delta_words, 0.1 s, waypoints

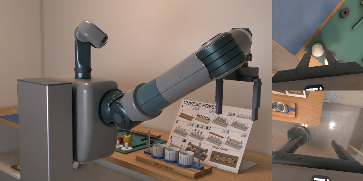R 350 261 1314, 0 100 0, 70 0 -72, 128. L -292 549 2204, 0 100 0, 100 0 8, 55. Base. Camera 592, 0 14 99, 100 -1 0

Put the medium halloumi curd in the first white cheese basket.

R near 1 tipaway 0 L right 7 up 64 near 7 cw 1 close 6 B500500500
